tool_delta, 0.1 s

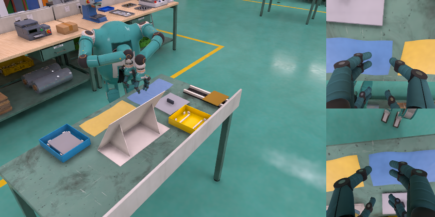R -234 950 1677, 1 100 1, 66 -2 75, 39, tips 0 -29 145, 12 28 146, -12 28 146. L -150 953 1601, 0 100 1, -66 1 -75, 40, tips 0 29 145, 12 -28 146, -12 -28 146. Base. Camera 1052, 0 57 82, 100 0 0

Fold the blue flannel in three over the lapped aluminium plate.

R499497523500500498501t500500500i500500500m500500500 L502503522500500499501t500501500i500500500m500500500 B500500500
